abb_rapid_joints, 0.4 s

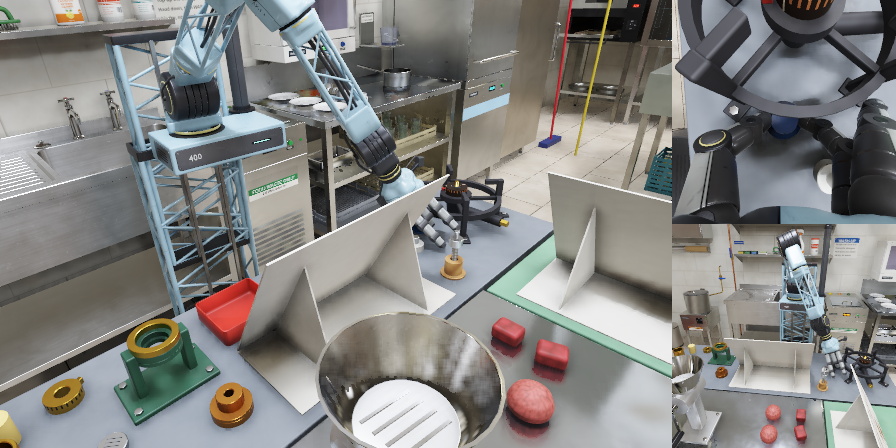R joints 2 47 30 116 37 9 -16, 617 359 26, 8 50 -86, 100 -6 5, 34, tips 0 -28 175, 30 108 170, 0 30 178, -30 115 165. Torso joints 579. Camera 1333 -410 587, -72 50 -48, 59 80 -5
MoveAbsJ [1.7,47.2,29.9,115.7,36.7,9.1,-16.2], vmax, fine, tool0;
g_MoveTo 34.5;
Set_thumb [0.0,-28.1,175.0];
Set_index [30.3,107.8,170.3];
Set_middle [0.0,29.7,178.1];
Set_ring [-30.3,114.7,164.8];
Set_torso [579.5];

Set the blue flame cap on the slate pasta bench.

MoveAbsJ [2.5,46.0,30.0,116.4,36.6,10.0,-16.1], vmax, fine, tool0;
g_MoveTo 18.5;
Set_thumb [0.0,-0.8,164.0];
Set_index [30.3,109.2,169.7];
Set_middle [0.0,-15.2,156.1];
Set_ring [-30.3,102.0,173.3];
